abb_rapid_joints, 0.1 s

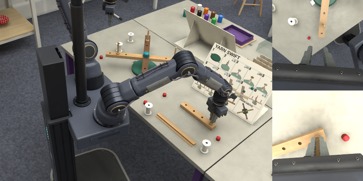R joints 5 55 -12 70 -12 52 -4, 583 -307 56, 0 0 -100, 0 -100 0, 9. L joints 3 -12 -18 108 -23 77 -45, 284 398 312, 0 0 -100, -48 -88 0, 28. Torso joints 594. Base. Camera -362 -1153 1260, 36 66 -66, 90 -43 7
T_ROB_R: MoveAbsJ [4.5,54.8,-12.4,70.2,-12.1,52.1,-4.3], vmax, fine, tool0;
T_ROB_R: g_MoveTo 9.2;
T_ROB_L: MoveAbsJ [2.8,-11.9,-17.8,108.3,-22.9,76.8,-45.3], vmax, fine, tool0;
T_ROB_L: g_MoveTo 28.0;
Set_torso [594.4];
Set_base [0.0,0.0,0.0];

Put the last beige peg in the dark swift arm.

T_ROB_R: MoveAbsJ [4.6,54.7,-12.5,70.2,-12.3,52.1,-4.3], vmax, fine, tool0;
T_ROB_R: g_MoveTo 0.3;
